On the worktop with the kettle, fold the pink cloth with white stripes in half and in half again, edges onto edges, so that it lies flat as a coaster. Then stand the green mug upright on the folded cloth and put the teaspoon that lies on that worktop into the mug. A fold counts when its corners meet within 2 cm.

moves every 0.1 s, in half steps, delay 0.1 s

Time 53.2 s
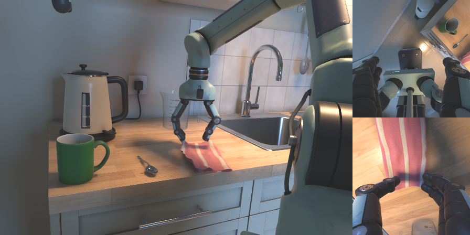C513 R517557457500600500400500504055t500460677i515538678m485538678e574450400 L451481325500600500535500594152t500592677i515409678m485409678e488430246

R502476487500530500500t500499500
R502480487500524500500
R501490492500514500500
hold
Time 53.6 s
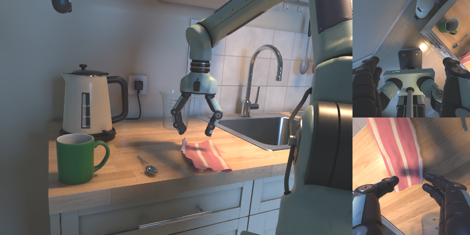C513 R518552454500600500403500523061t500458677i515541678m485541678e574446395 L451481325500600500535500594152t500592677i515409678m485409678e487430246

hold
hold
R502500493500514500500t500501500i500499500m500499500
R504500486500530500500t500505500i500496500m500496500
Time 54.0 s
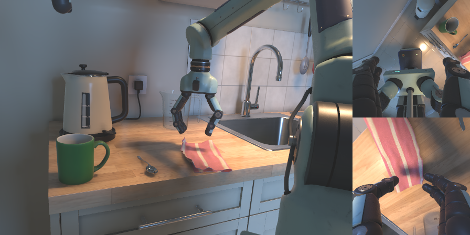C513 R518552454500600500403500525061t500458677i515541678m485541678e574446395 L451481325500600500535500594152t500592677i515409678m485409678e487430246

R507500483500538500500i500495500m500495500
R508502482500538500500t500505500i500495500m500495500
R507502481500538500500t500505500i500495500m500495500
R506502482500536500500t500505500i500495500m500495500e502492487
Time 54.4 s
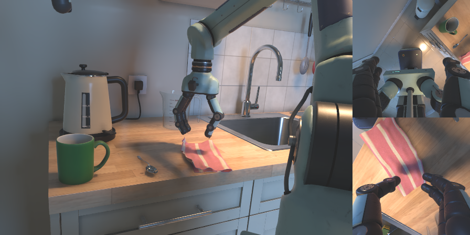C513 R519552451500600500412500548052t500462677i515536678m485536678e573444392 L451481325500600500535500594152t500592677i515409678m485409678e488430246

R506502482500536500500t500506498i500496499m500496499
R507502481500538500500t500501500i500499500m500499500
R506502482500538500500t500501500i500499500m500499500
R506502482500536500500t500499501
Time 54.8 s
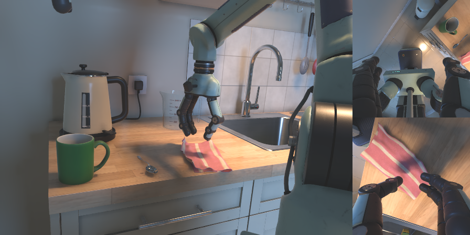C513 R520553447500600500429500570041t500468676i515532677m485532677e573441389 L451481325500600500535500594152t500592677i515409678m485409678e487430246

R506502482500536500500
R506500482500538500500
R506502482498538501500
R507502483500536500500
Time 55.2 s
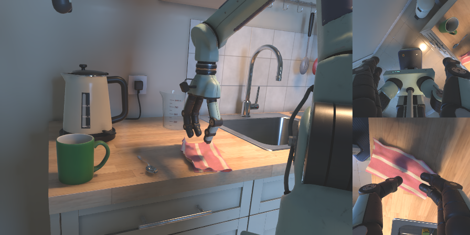C513 R521553443500600500450500587042t500467677i515532678m485532678e571439385 L451481325500600500535500594152t500592677i515409678m485409678e487430246

R507504483500536500500
R505504485500536500500
R504506486500536500500
R504508486500532500500
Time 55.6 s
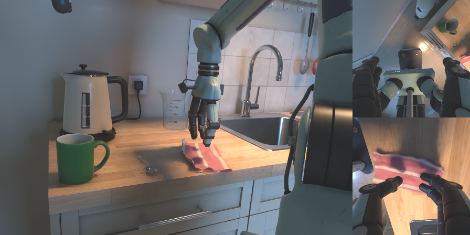C513 R523554440500600500475500597042t500467677i515532678m485532678e570437382 L451481325500600500535500594152t500592677i515409678m485409678e487430246

R504520489500518500500
R502532490
R500526497
hold
